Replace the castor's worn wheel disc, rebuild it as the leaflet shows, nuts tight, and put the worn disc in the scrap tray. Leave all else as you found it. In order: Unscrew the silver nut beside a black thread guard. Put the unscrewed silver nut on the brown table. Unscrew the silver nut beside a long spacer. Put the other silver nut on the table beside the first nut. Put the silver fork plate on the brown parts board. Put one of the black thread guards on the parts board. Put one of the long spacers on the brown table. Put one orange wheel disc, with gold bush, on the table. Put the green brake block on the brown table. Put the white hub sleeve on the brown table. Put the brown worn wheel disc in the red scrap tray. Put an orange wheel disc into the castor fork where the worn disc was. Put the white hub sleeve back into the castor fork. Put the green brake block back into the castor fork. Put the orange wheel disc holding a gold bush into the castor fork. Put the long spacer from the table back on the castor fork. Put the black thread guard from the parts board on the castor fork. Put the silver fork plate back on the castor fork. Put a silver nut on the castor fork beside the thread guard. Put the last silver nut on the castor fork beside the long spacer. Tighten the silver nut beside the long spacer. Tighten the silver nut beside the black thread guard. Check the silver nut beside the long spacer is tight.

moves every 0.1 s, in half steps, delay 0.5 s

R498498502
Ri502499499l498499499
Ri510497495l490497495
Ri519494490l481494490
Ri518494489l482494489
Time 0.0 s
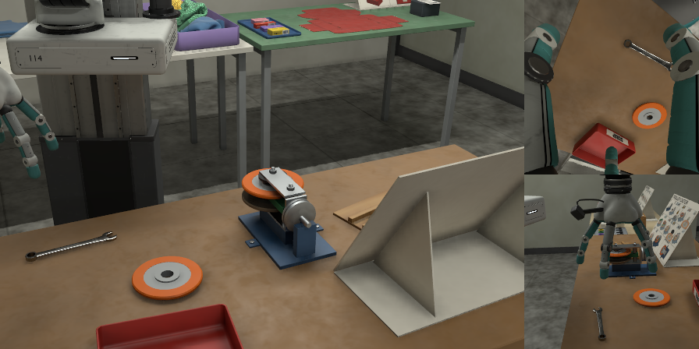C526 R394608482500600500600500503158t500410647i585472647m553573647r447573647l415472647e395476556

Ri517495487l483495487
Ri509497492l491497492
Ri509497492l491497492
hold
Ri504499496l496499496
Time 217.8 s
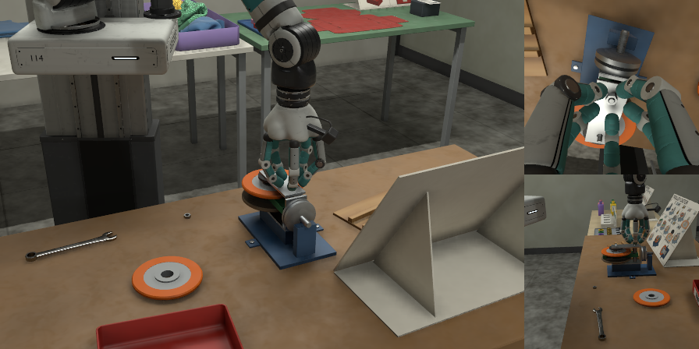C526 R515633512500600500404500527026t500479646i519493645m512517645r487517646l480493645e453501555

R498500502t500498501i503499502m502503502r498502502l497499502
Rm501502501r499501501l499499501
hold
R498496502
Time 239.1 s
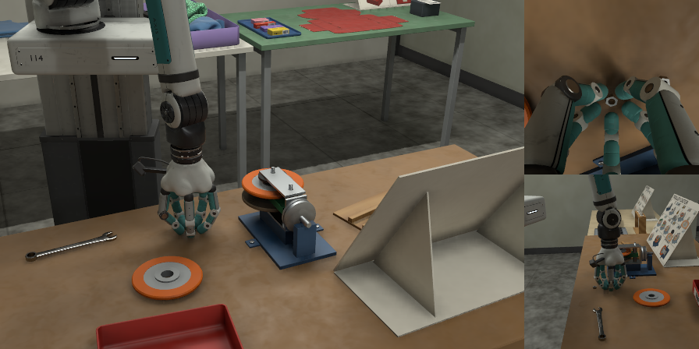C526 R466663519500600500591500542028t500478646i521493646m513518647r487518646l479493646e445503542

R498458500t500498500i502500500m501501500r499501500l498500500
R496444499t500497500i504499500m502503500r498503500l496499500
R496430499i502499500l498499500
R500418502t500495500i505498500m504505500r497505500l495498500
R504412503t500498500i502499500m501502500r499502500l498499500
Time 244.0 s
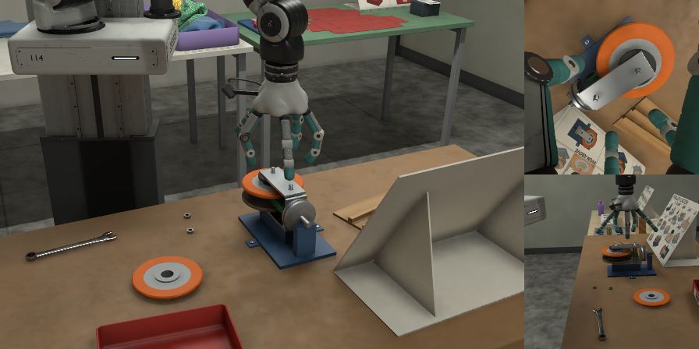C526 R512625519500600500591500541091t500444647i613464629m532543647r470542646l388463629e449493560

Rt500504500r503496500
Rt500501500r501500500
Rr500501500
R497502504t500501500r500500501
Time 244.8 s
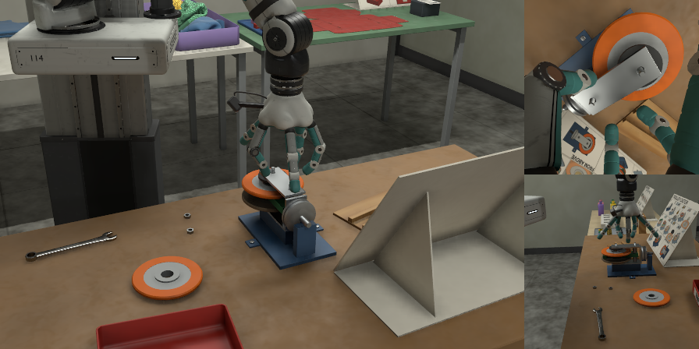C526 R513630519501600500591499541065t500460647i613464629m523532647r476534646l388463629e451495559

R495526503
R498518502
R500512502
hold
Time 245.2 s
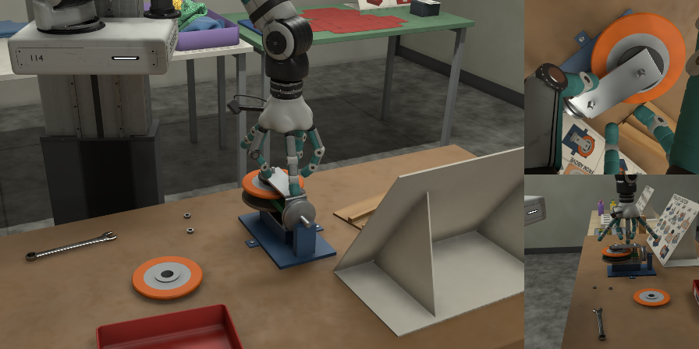C526 R513633520501600500591500541056t500465645i609465632m521529646r478530646l389464631e452497558

hold
hold
R498498502
Rm500499500
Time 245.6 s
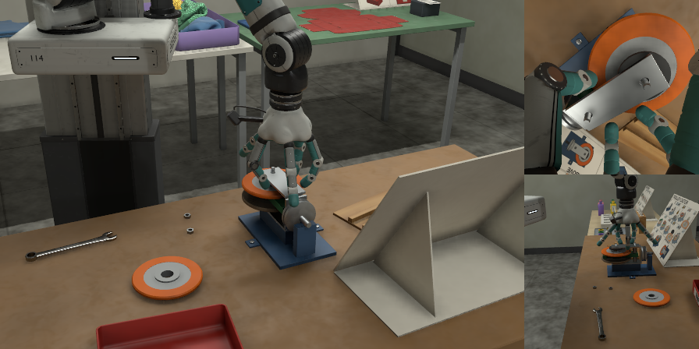C526 R513638520500600500591500541061t500461647i613463629m522531647r477531647l389464631e454500557

Rt500504500m498496500r502497500
Rt500505500m497496500r503496500
Rt500505500m497496500r503496500
Rt500505500m497496500r503496500
Rt500505500m497496500r503496500
Rt500503499i499501501m498498499r502498499l499500499
Rt500507497i495502504m496494497r504495497l501500501
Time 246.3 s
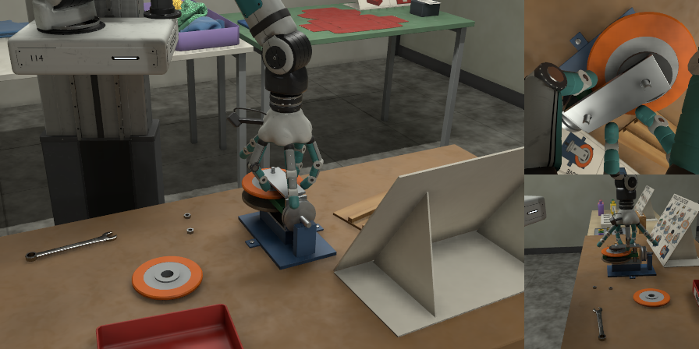C526 R513638520501600500591499541057t500463647i613463629m522529647r478530647l389464631e454500557

Rt500512494i494502505m494491495r506491495l504501504
Ri494502505r505491496l507502505
Rt500512495i494502505m495490496l507502506
Ri494502505r504491497l506502505
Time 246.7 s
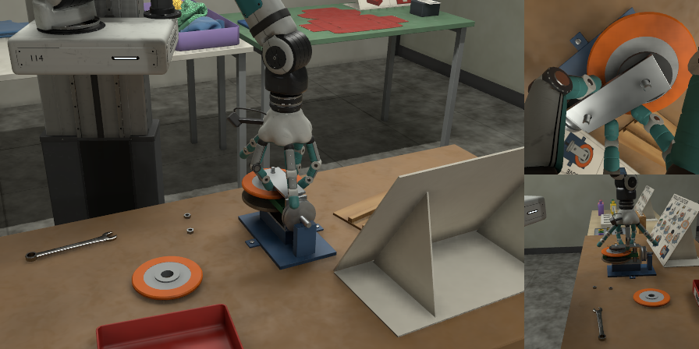C526 R513638520501600500591499541047t500468647i613463629m518526647r482526647l389464631e454500557

Rt500512495i494502504l506502504
Ri494502504l504501503
Ri493502504m496490496r503491497l503501502
Ri493502504l503501502
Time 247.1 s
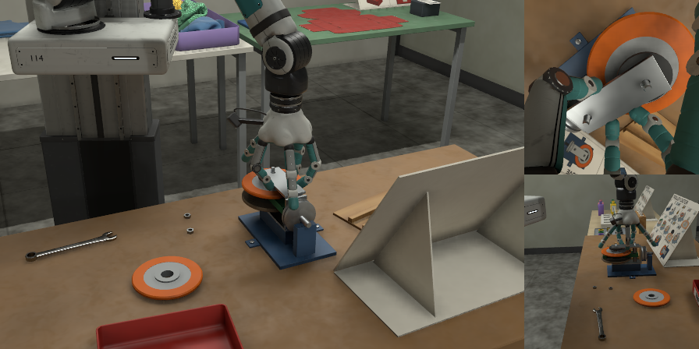C526 R513638520501600500591500541044t500470646i606466635m517525646r483525645l395466636e454500557

Ri493502504m497490496l501500501
R498494502i494502503l501500501
R498490502
R498488502i497501502l499500499
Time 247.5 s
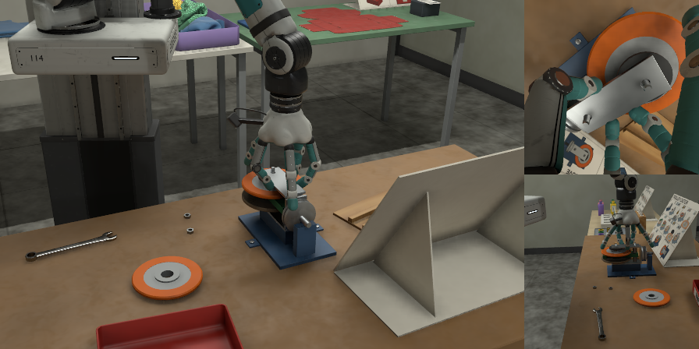C526 R513638520501600500591499541044t500470646i598468640m517525646r483525646l400467640e454500557

R498486502
R498486502
R498484502
R498484502
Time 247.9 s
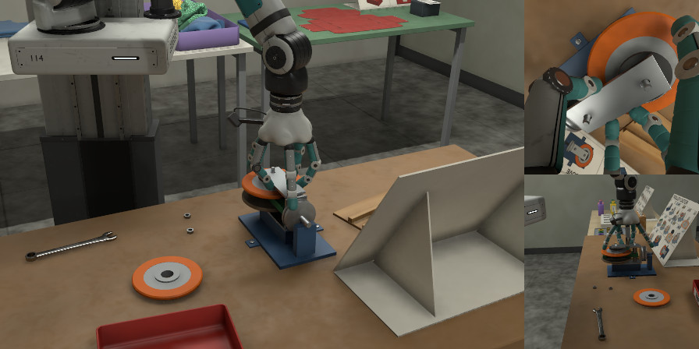C526 R513637520501600500591499541044t500469646i591471644m517524646r483525646l402468641e454499557

R496484501m497490497r502490497
R496486501
R498490502
R497494504m498489496
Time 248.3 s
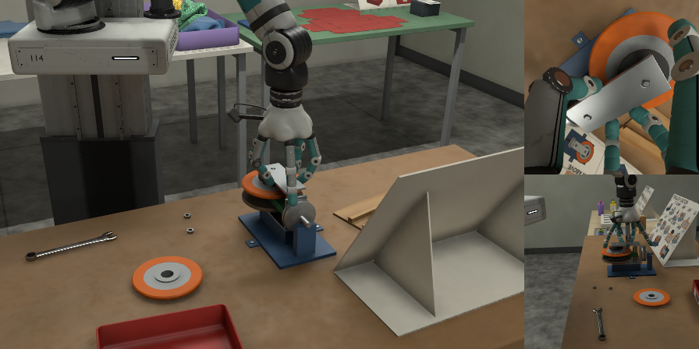C526 R513635520501600500591499541044t500469646i589471645m517524646r483525646l405469643e453498558

hold
hold
R498496502
hold
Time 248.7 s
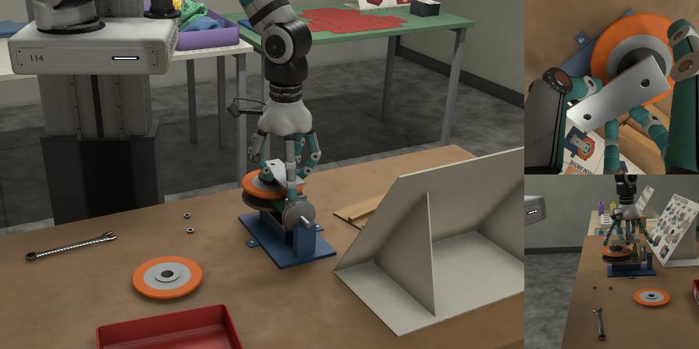C526 R512633520501600500591499541044t500469646i589471645m517524646r483524646l405469643e452497558

R498494502
R498492502500502500500
R498490502500504500500
R498488502500506500500
R498486502500510500500
R496486499500516500500
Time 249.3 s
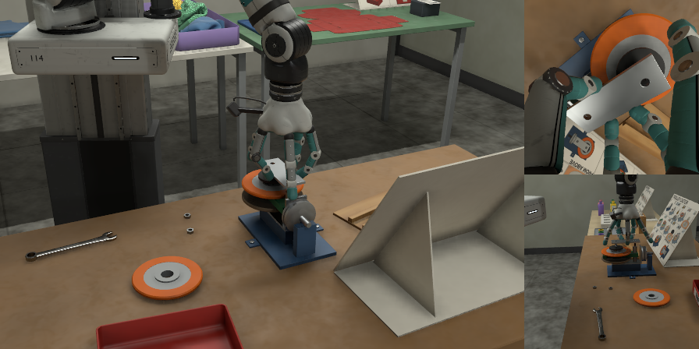C526 R512632520501600500591499541044t500469646i589471645m517524646r483524646l405469643e452497559

R498482500500520500500
R500480502500522500500
R504478503500526500500
R506478503500530500500
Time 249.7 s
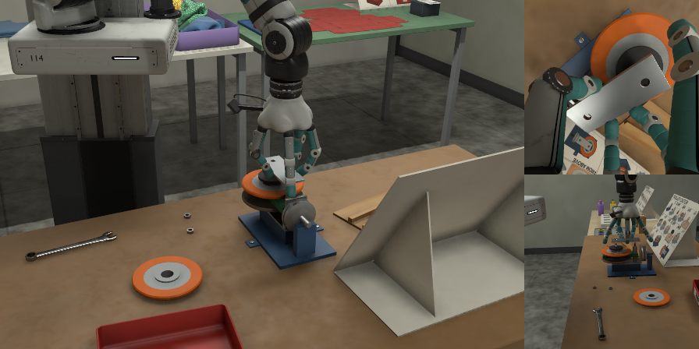C526 R512631520501600500593500537044t500469646i589471645m517524646r483524646l405469643e451496559

R510480503500532500500m499489496r501490497
R511482506500536500500
R517486506500538500500
R521490507500538500500
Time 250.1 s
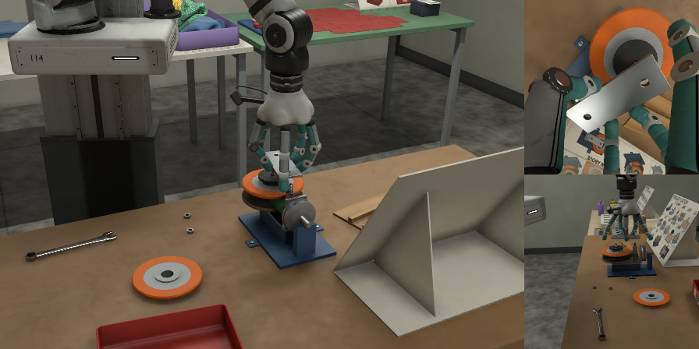C526 R513627519500600500598500521044t500469646i589471645m517524646r483524646l405469643e450494560

R525494508500538500500
R527496508500538500500
R529498508500538500500
R529498506500538498500
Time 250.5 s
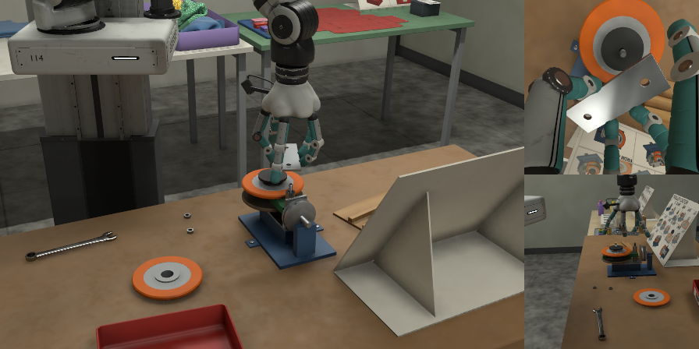C526 R516624520500600500600500494044t500469646i589471645m518523646r483524646l405469643e450494561

R531496506500538498500
R531496506500538500500
R533498507500538500500
R533500507500536498500
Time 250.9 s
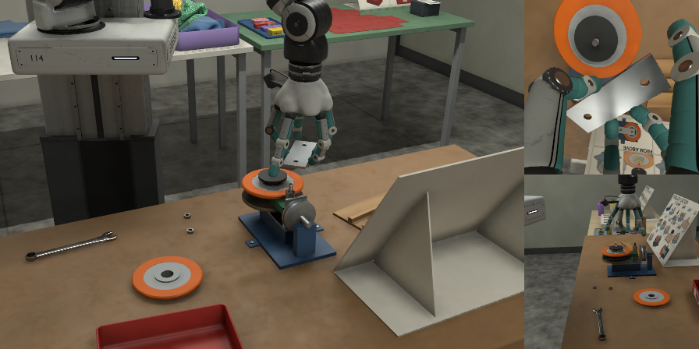C526 R522624521500600500594500466044t500469646i589471645m518523646r483524646l405469643e453497561

R534496505500536498500
R531496506500538500500
R529498506500538500500
R529500508500538500500
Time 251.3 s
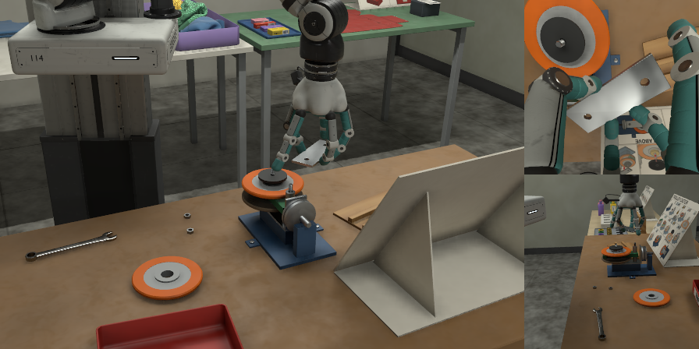C526 R530624522500600500581500441044t500469646i589471645m518523646r483524646l405469643e457500561

R531502506498538498500
R533504507498538498500r500490497
R532508504500538500500
R530512504500538500500
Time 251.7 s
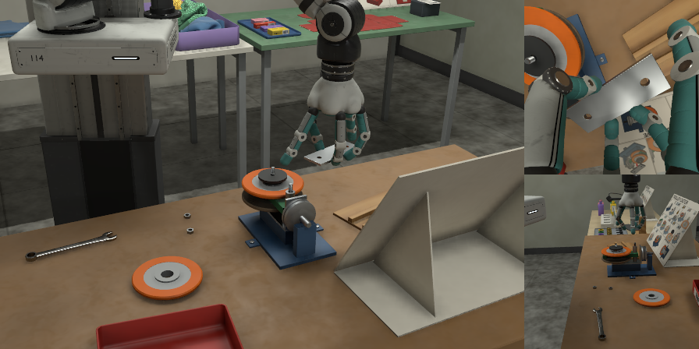C526 R537624523500600500561500421044t500469646i589471645m518523646r483524646l405469643e461505562

R528516504500538498500
R523518505500538498500
R518522505500538498500
R516526504500538498500
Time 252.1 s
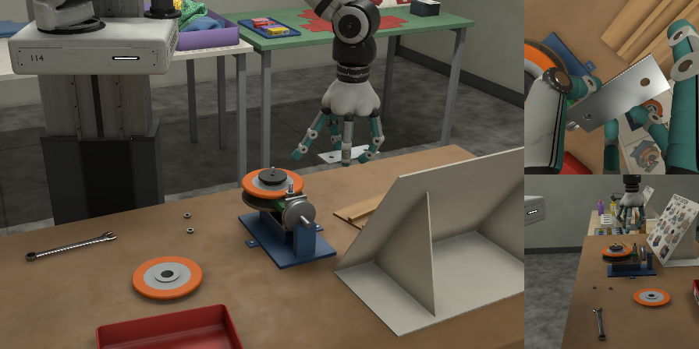C526 R545626524500600500536500407044t500469646i589471645m518523646r482524646l405469643e465510562

R512528504500538500500
R508530503500538500500
R506530503500538498500
R504530503500538498500
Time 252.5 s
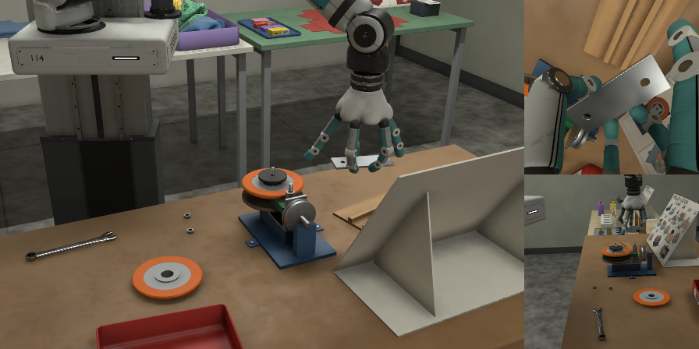C526 R550631525500600500508500400044t500469646i589471645m518523646r482524646l405469643e469517561

R500528502500538500500
R500526502498536500500
R500524502498536500500
R498524502500538498500
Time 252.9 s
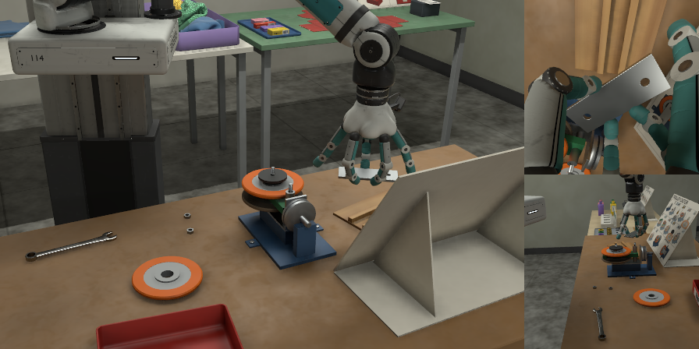C526 R553638525500600500479500402044t500469646i589471645m518523646r482524646l405469643e471523561

R497522504500536498500
R497520506500532500500
R499516504500528500500
R497518504500524500500
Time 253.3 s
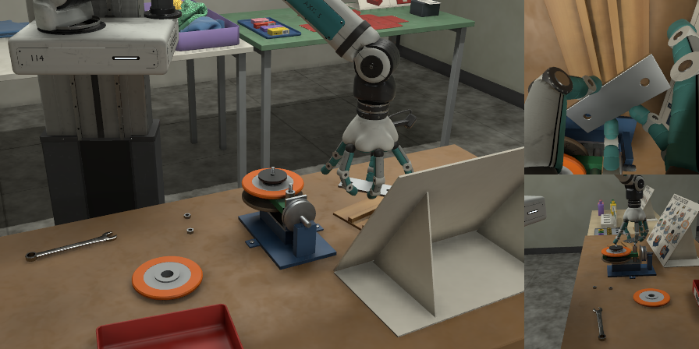C526 R553644525500600500453500412044t500469646i589471645m518523646r482524646l405469643e473528560

R498514502500520500500
R498510502500518500500
R498508502500514498500
R498510502498510498500
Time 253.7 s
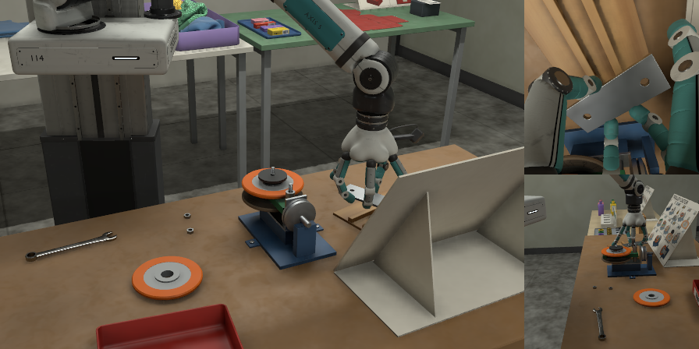C526 R554650525500600500432500426044t500469646i589471645m518523646r482524646l405469643e474531560

R498508500498506500500
R498506502
R496502501
R495500503
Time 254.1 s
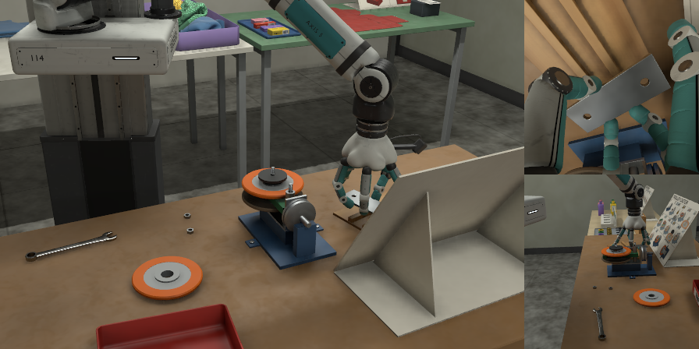C526 R554653525500600500423500436044t500469646i589471645m518523646r482524646l405469643e475534560

R496500501
hold
R498498502
hold
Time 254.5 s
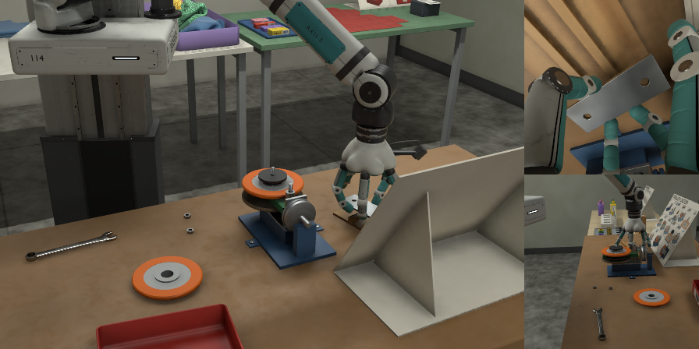C526 R554655525500600499421500438044t500469646i589471645m518523646r482524646l405469643e475535560

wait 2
R498500502
R498504502
R498508502
R496510501
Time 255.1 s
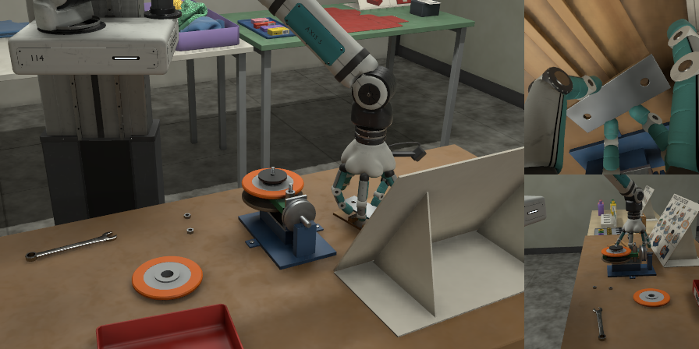C526 R553656525500600499421500438044t500469646i589471645m518523646r482524646l405469643e475536560

R495512503
R497508506t500514494m500489496r500490497
R499504504
hold
hold
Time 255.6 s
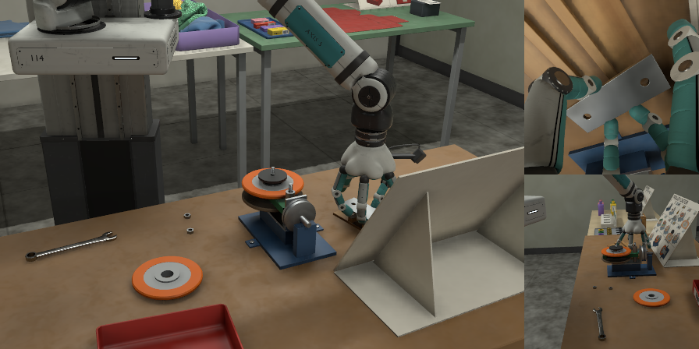C526 R553658525500600499421500438044t500469646i589471645m518523646r482524646l405469643e475537559

hold
hold
R498500502
R498504502
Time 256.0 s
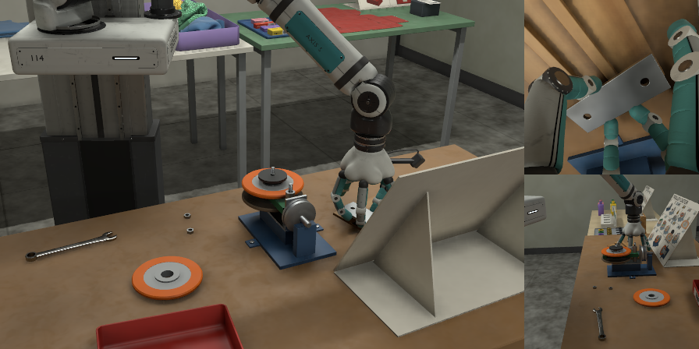C526 R553660526500600499421500438044t500469646i589471645m518523646r482524646l405469643e476539560

R497504504
R497502504
R498502502
R498502502
R498496502
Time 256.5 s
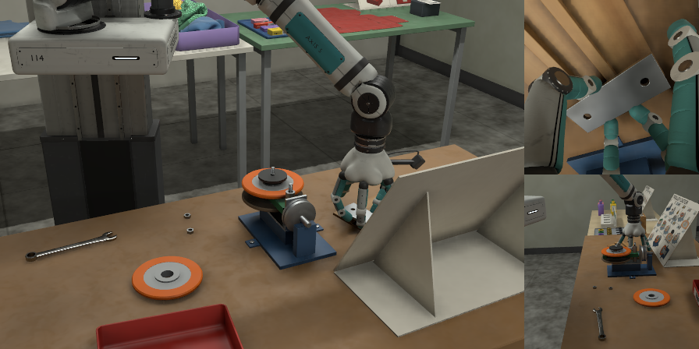C526 R553661525500600499421500438044t500469646i589471645m518523646r482524646l405469643e476539559

hold
hold
hold
hold
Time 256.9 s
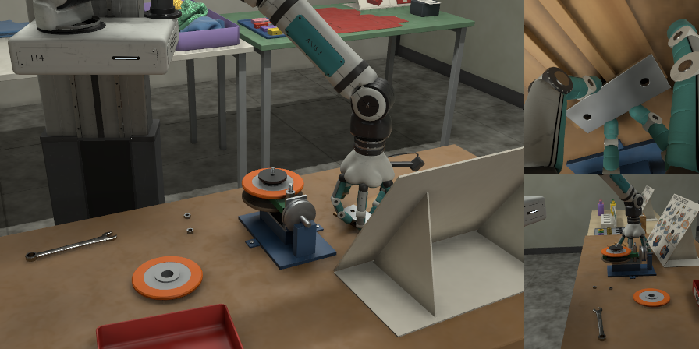C526 R553661526500600499421500438044t500469646i589471645m518523646r482523646l405469643e476540559

hold
Rt500510496m499493498r501494498l497499498
Rt500503499m500498499r500498499l499500499
Rt500499500m501500500r499500500l499500500
R498498502m501500500r499500500
Rm501500500r499501500l498499499
Rt500499500m501501500r499501500
Rt500497500i504499498m503504500r497504500l497499498
Rt500494500i511496493m505506500r496505500l493498495
Rt500496500i513496492m503505500l488496491
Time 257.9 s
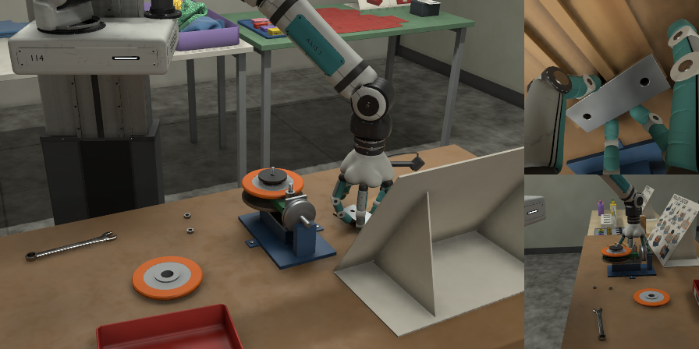C526 R553661526500600499421500438047t500467647i589471645m518524646r482525646l406469644e476540559

Rt500499500i514495491l491497493
Ri513496490l488496490
Ri509497492
Ri504499496l491497492
Ri502499498
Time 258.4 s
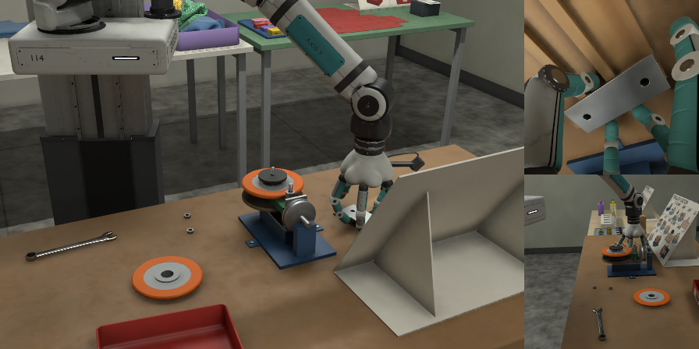C526 R554662526500600499421500438057t500462647i596469642m522529646r479529646l402468642e476540560

Rl495498495
R498496502
R498492502l498499498
R498486502
